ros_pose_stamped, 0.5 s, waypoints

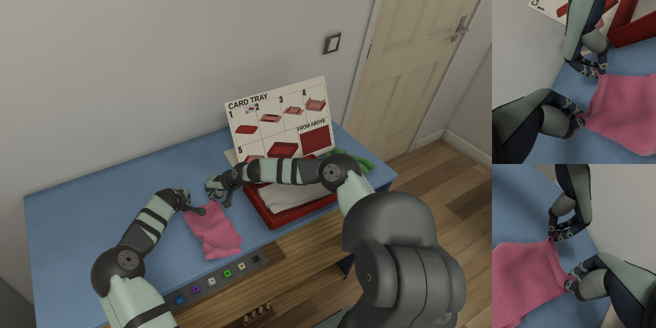R 661 -37 62, 5 3 -100, 87 50 6, 0, tips 14 38 102, 16 49 105, 3 46 104, -11 43 102. L 666 63 65, 6 -2 -100, -89 45 -6, 0, tips 13 -34 103, 20 -44 105, 3 -44 105, -11 -39 102. Base. Camera 8 190 911, 63 -33 -71, -46 -89 0
right_pose: {position: {x: 0.6613, y: -0.0366, z: 0.0615}, orientation: {x: 0.500, y: 0.865, z: 0.026, w: 0.014}}
right_gripper: {position: 0.0000}
right_thumb: {thumb_x: 0.0137, thumb_y: 0.0378, thumb_z: 0.1019}
right_index: {index_x: 0.0164, index_y: 0.0487, index_z: 0.1053}
right_middle: {middle_x: 0.0033, middle_y: 0.0465, middle_z: 0.1045}
right_ring: {ring_x: -0.0106, ring_y: 0.0431, ring_z: 0.1023}
left_pose: {position: {x: 0.6657, y: 0.0630, z: 0.0651}, orientation: {x: -0.526, y: 0.850, z: -0.025, w: 0.017}}
left_gripper: {position: 0.0000}
left_thumb: {thumb_x: 0.0127, thumb_y: -0.0335, thumb_z: 0.1031}
left_index: {index_x: 0.0199, index_y: -0.0437, index_z: 0.1050}
left_middle: {middle_x: 0.0035, middle_y: -0.0438, middle_z: 0.1051}
left_ring: {ring_x: -0.0108, ring_y: -0.0388, ring_z: 0.1023}
base: {forward: 0.0000, left: 0.0000, turn_left: 0.000}

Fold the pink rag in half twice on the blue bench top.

right_pose: {position: {x: 0.6894, y: -0.0371, z: 0.0352}, orientation: {x: 0.501, y: 0.865, z: 0.027, w: 0.015}}
right_thumb: {thumb_x: 0.0151, thumb_y: 0.0498, thumb_z: 0.0966}
right_index: {index_x: 0.0164, index_y: 0.0366, index_z: 0.1004}
right_middle: {middle_x: 0.0035, middle_y: 0.0441, middle_z: 0.1032}
right_ring: {ring_x: -0.0106, ring_y: 0.0430, ring_z: 0.1023}
left_pose: {position: {x: 0.6944, y: 0.0625, z: 0.0379}, orientation: {x: -0.526, y: 0.850, z: -0.024, w: 0.015}}
left_thumb: {thumb_x: 0.0143, thumb_y: -0.0493, thumb_z: 0.0962}
left_index: {index_x: 0.0170, index_y: -0.0327, index_z: 0.1000}
left_middle: {middle_x: 0.0039, middle_y: -0.0395, middle_z: 0.1028}
left_ring: {ring_x: -0.0108, ring_y: -0.0392, ring_z: 0.1023}
base: {forward: -0.0002, left: 0.0001, turn_left: 0.000}
